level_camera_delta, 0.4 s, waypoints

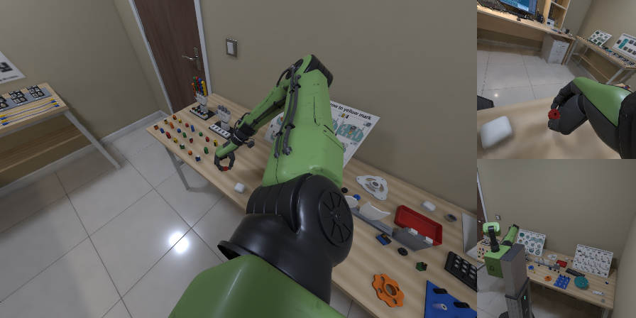R -61 592 444, 1 97 -22, -99 -2 -12, 18, tips 15 29 124, 23 62 125, 6 61 125, -10 43 55. Base. Head -58 50. Camera 645, 0 77 64, 100 0 0

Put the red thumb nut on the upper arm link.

R411402430490489499485t500511497i499495499m500493497r500499500 B500500500
